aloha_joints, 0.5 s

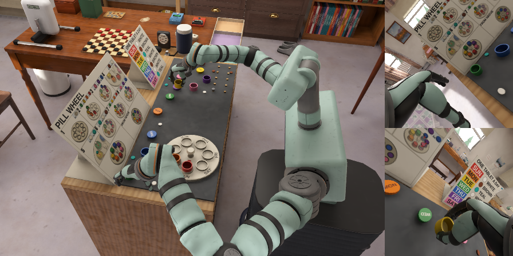R joints 75 73 -35 105 93 -112 98, 617 -313 78, 1 -1 -100, 94 -34 1, 30, tips 12 18 104, 18 60 105, 4 61 106. L joints 96 83 -58 108 102 -89 75, 599 261 116, 0 0 -100, -100 5 0, 81, tips 13 10 103, 18 -89 104, 3 -89 105. Torso joints 114. Camera 325 713 881, 15 -68 -72, -98 -22 1
[1.676, 1.441, -1.013, 1.892, 1.781, -1.551, 1.313, 1.00, 0.013, 0.010, 0.103, 0.018, -0.089, 0.104, 0.003, -0.089, 0.105, 1.304, 1.271, -0.602, 1.832, 1.623, -1.962, 1.706, 0.37, 0.012, 0.018, 0.104, 0.018, 0.060, 0.105, 0.004, 0.061, 0.106, 0.114]

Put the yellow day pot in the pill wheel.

[1.676, 1.442, -1.013, 1.893, 1.781, -1.550, 1.312, 1.00, 0.013, 0.010, 0.103, 0.018, -0.089, 0.104, 0.003, -0.089, 0.105, 1.495, 1.086, -0.778, 1.968, 1.718, -2.142, 2.004, 0.19, 0.013, 0.030, 0.102, 0.018, 0.053, 0.104, 0.004, 0.055, 0.103, 0.114]
